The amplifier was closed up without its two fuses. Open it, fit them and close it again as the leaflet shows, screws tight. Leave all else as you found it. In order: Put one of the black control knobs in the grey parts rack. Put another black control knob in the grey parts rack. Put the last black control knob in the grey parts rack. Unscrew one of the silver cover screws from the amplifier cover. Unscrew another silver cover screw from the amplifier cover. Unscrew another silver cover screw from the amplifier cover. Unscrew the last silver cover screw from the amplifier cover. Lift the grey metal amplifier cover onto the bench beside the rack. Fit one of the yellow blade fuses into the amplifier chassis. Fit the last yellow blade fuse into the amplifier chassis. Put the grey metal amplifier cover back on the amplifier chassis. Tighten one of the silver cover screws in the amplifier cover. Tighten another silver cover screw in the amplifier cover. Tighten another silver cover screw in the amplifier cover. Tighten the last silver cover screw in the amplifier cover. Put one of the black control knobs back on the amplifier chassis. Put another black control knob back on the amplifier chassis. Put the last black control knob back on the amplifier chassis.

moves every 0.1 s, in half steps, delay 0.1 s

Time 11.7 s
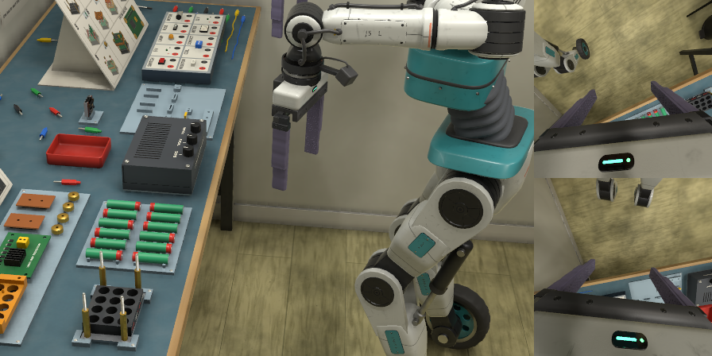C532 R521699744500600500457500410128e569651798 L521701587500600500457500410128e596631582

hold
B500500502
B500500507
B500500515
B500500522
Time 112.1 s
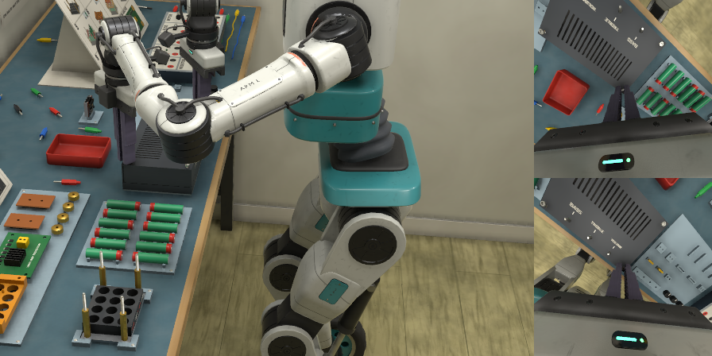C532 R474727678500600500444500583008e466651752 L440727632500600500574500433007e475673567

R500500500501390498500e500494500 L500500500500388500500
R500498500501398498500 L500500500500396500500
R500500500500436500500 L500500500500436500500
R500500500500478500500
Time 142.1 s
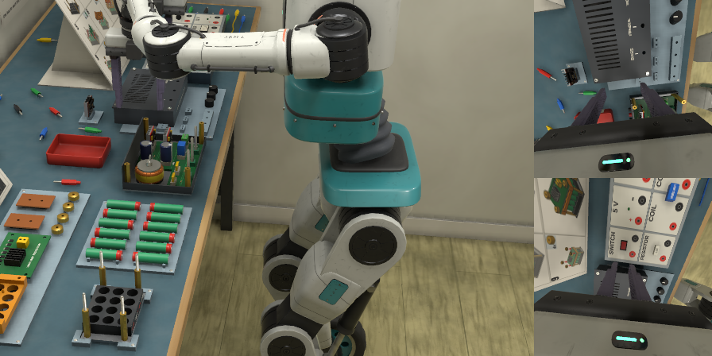C532 R443729756500600500600500494027e506653797 L439729693500600500600500494080e463663622

R500526492500500500540 L503540505
R500530494500500500540 L503546505
R501524498500498500540 L499540502
R500514500500500500537 L500524500
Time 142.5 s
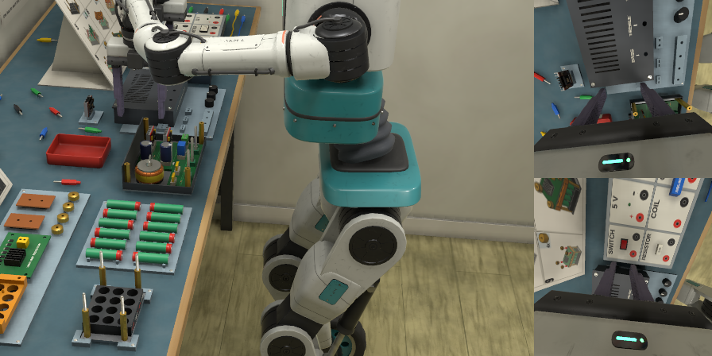C532 R443733755500600500600500494044e505654796 L439736694500600500600500494080e464667623

L500508500
R500500500
hold
hold
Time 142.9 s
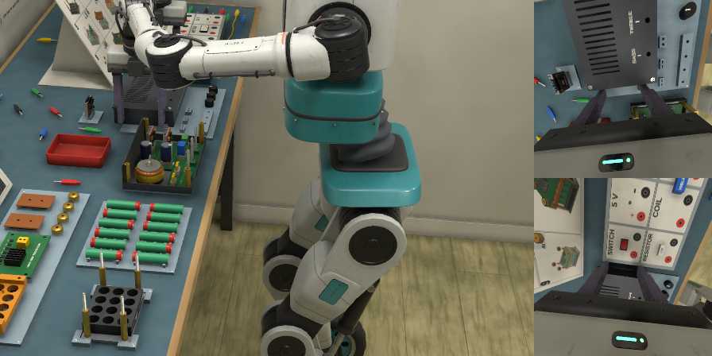C532 R443735754500600500600500494067e504655796 L439739694500600500600500494080e465669623

hold
hold
R500500494 L500500506
R499500489 L501500511
R499500487 L501500513
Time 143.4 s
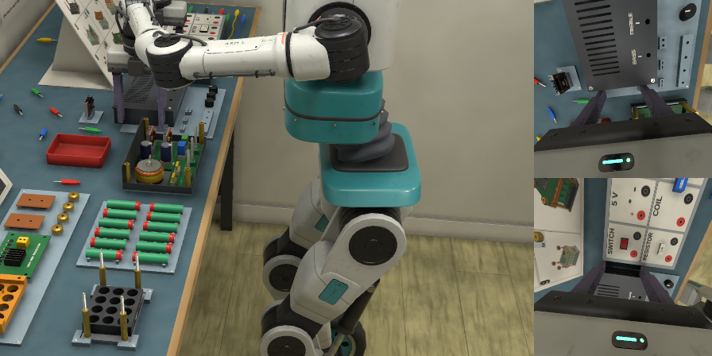C532 R443735754500600500600500494081e504655796 L439739695500600500600500494080e465669624

R500500485 L501498513
R500498485 L501496513
R500492485 L501492513
R500482485496498501500 L501480513
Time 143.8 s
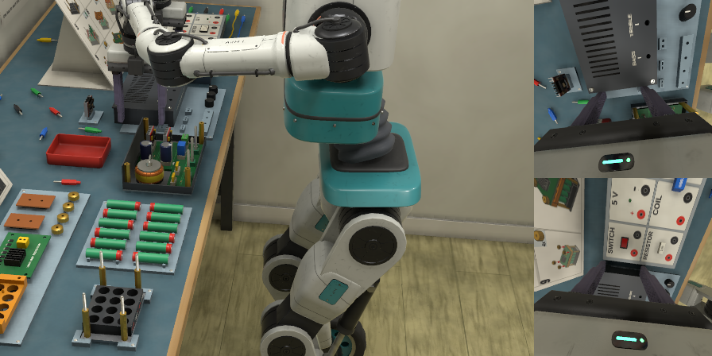C532 R443735754500600502600500493081e503655796 L439739695500600499600500493080e465669626

R500474485 L503472513e497482503
R500480485 L503480513e497482503
Re496492499 L503490513e498490506
Le501500504
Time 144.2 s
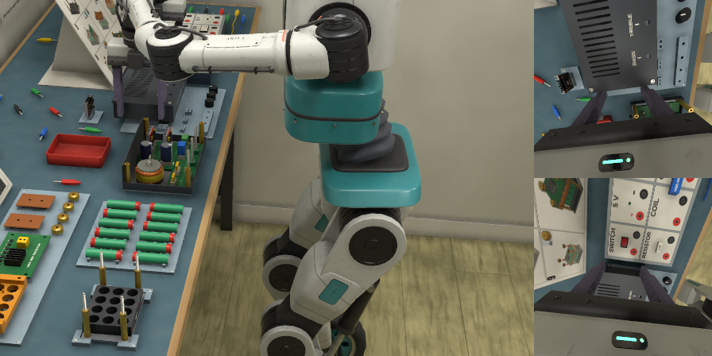C532 R443731754500600502600500493081e504654796 L439736695500600498600500493080e464666625

hold
hold
R500476485 L503474513
R500450485 L503448513
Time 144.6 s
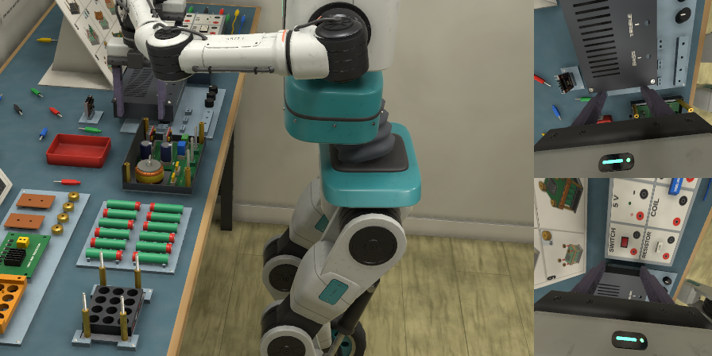C532 R443731753500600502600500493081e503653796 L439735695500600498600500493080e464666625

R500430484 L503426513
R504422478 L504420507
R507434448 L510432478
R516454415 L517452444e485482430
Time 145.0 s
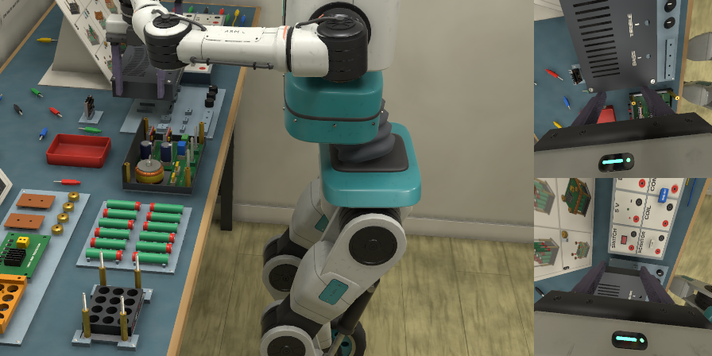C532 R444716752500600502600500493081e504650796 L439720694499600498600500493080e463660625

R520474392e457482474 L523474421e487492408
R523488382e447484465 L525488412e493502399
R524496378e444488461 L526494408e503506395
R524498376 L525496405
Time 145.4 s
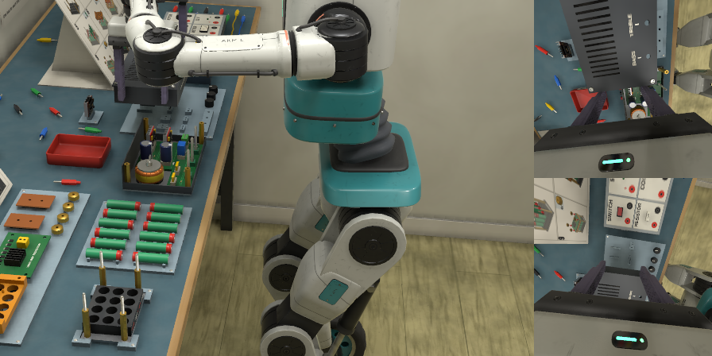C532 R448712732500600503600500493081e496646791 L444716673499600499600501493080e461658604

R524498376 L527496404
R524498376494498500500 L527498404
R524496376 L525498405
R524496376e441488418 L525498405
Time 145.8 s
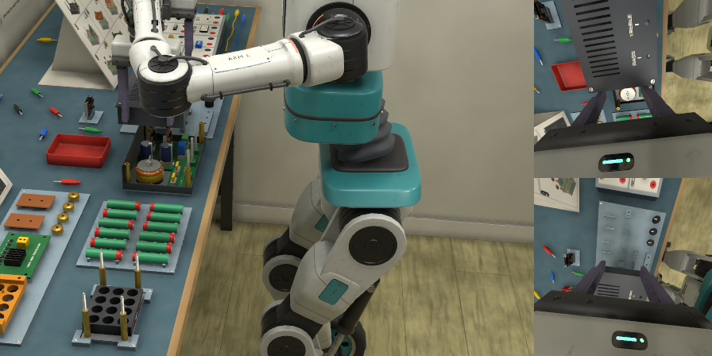C532 R453712708501600503600500493081e482645778 L449716650499600499600501493080e466660581

R524500378e446488414 L525498405
R522504384e454494416 L525504413
R515524419 L518524449
R507542456 L508542486502500499500
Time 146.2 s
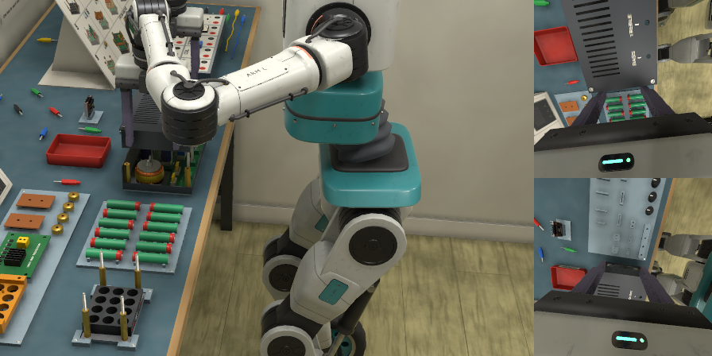C532 R458714686500600503600500493081e470643760 L454717628499600499600501493080e477661560

R502530476 L503530505
R501508482
hold
L500498515
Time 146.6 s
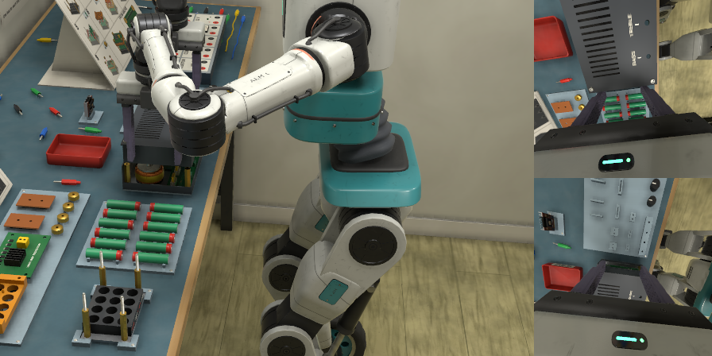C532 R459719684501600503600499493081e468646757 L455723626499600499600501493080e480663556

L500498515
hold
hold
R502516484493500502500 L501518513
R502536484 L501536513
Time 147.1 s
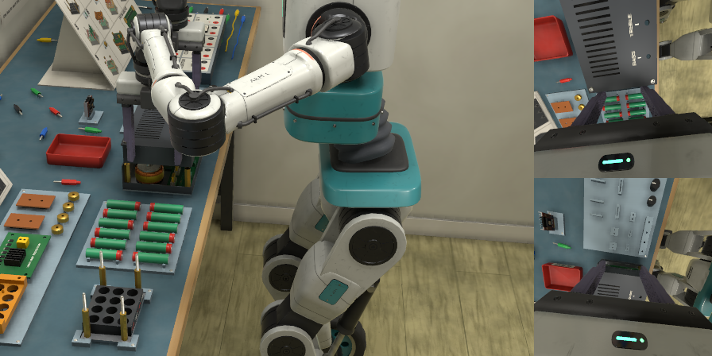C532 R459719684501600503600499493081e468646757 L455723626499600498600501493080e480663556

R502534484496500501500 L501534513502500499500
R500520485 L500520515
R500514485 L500516515
R500514485 L501516513e500504500
